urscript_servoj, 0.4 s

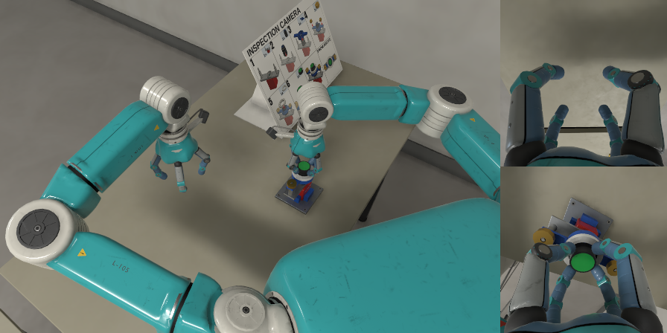R joints 88 23 -65 87 87 -97 152, 439 -4 127, 0 0 -100, 32 -95 0, 34, tips 0 -23 124, 23 0 123, 0 24 123, -24 0 123. L joints 85 74 -60 108 -76 100 -44, 433 298 219, 0 0 -100, -15 -99 0, 67, tips 0 40 123, 40 0 123, 0 -41 124, -40 0 123. Torso joints 402. Camera -109 305 897, 60 -18 -78, -29 -96 0
servoj([1.5361, 0.4014, -1.1411, 1.5208, 1.5187, -1.6924, 2.6538]) # right
rq_move(187) # right
set_thumb([0.000, -0.023, 0.124]) # right
set_index([0.023, 0.000, 0.123]) # right
set_middle([0.000, 0.024, 0.123]) # right
set_ring([-0.024, 0.000, 0.123]) # right
servoj([1.4764, 1.2834, -1.0490, 1.8816, -1.3276, 1.7427, -0.7612]) # left
rq_move(119) # left
set_thumb([0.000, 0.040, 0.123]) # left
set_index([0.040, 0.000, 0.123]) # left
set_middle([0.000, -0.041, 0.124]) # left
set_ring([-0.040, 0.000, 0.123]) # left
set_torso([0.402])

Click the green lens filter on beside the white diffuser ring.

rq_move(160) # right
set_thumb([0.000, -0.031, 0.124]) # right
set_index([0.030, 0.000, 0.123]) # right
set_middle([0.000, 0.030, 0.123]) # right
set_ring([-0.030, 0.000, 0.123]) # right
rq_move(118) # left
set_index([0.041, 0.000, 0.124]) # left
